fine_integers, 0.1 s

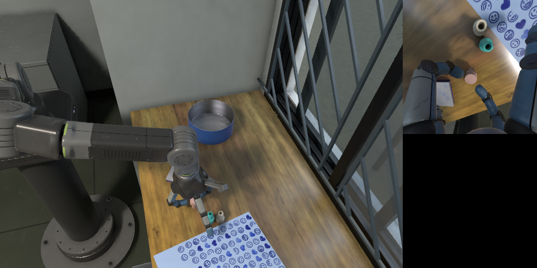R 489 -374 786, 9 3 -100, -98 -17 -10, 36, tips 0 -26 132, 115 0 129, 0 26 132, -112 0 131. Camera 395 -815 1540, 18 66 -73, 97 -25 0
48931,-37379,78595,-23418,19675,-798,3617,0,-2618,13228,11473,-8,12895,-3,2598,13246,-11207,-11,13146

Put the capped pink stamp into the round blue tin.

49039,-37518,80702,-23481,19501,-1807,3620,0,-2610,13228,11441,-8,12928,-3,2554,13261,-11503,-11,12856
